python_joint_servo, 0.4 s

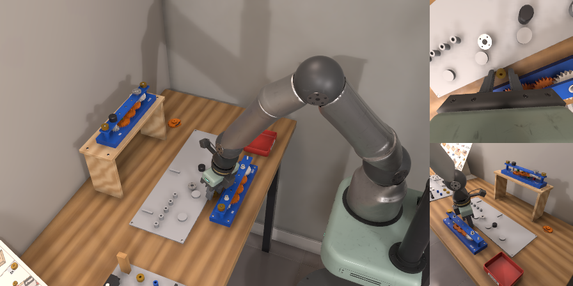R joints -43 33 -35 125 49 20 -8, 487 97 11, 22 0 -97, -36 -93 -8, 31. Torso joints 494. Camera 122 903 1025, 30 -67 -67, -92 -39 -2
arm.servo_j([-0.755, 0.583, -0.604, 2.182, 0.848, 0.349, -0.143])
arm.gripper.move(0.031)
torso.move(0.494)

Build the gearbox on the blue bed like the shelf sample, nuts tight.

arm.servo_j([-0.755, 0.584, -0.604, 2.179, 0.847, 0.350, -0.142])
arm.gripper.move(0.000)
